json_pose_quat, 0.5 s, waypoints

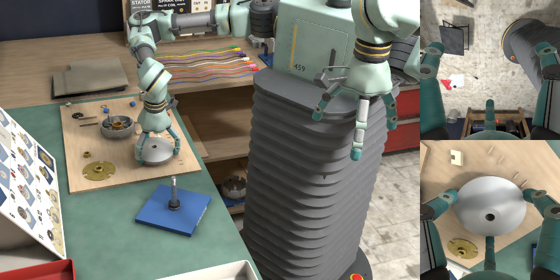R 413 -314 818, -5 -13 -99, 34 93 -14, 109, tips 0 -62 147, 54 31 147, -54 31 147. L 401 272 1133, 0 0 -100, 0 -100 0, 142, tips 0 82 147, 71 -41 147, -71 -41 147. Base. Camera 1159 589 1601, -62 -57 -54, -68 73 2
{"right": {"position": [0.413, -0.314, 0.818], "rotation": [0.011, -0.175, -0.982, 0.067], "gripper": 0.109, "thumb": [0.000, -0.062, 0.147], "index": [0.054, 0.031, 0.147], "middle": [-0.054, 0.031, 0.147]}, "left": {"position": [0.401, 0.272, 1.133], "rotation": [0.000, -1.000, 0.000, 0.001], "gripper": 0.142, "thumb": [0.000, 0.082, 0.147], "index": [0.071, -0.041, 0.147], "middle": [-0.071, -0.041, 0.147]}, "base": [0.000, 0.000, 0.000]}

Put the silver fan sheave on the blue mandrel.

{"right": {"position": [0.467, -0.219, 0.913], "rotation": [0.007, -0.109, -0.993, 0.035], "gripper": 0.094, "thumb": [0.000, -0.039, 0.147], "index": [0.024, 0.014, 0.144], "middle": [-0.023, 0.013, 0.144]}, "left": {"rotation": [0.000, -1.000, 0.000, 0.000]}}
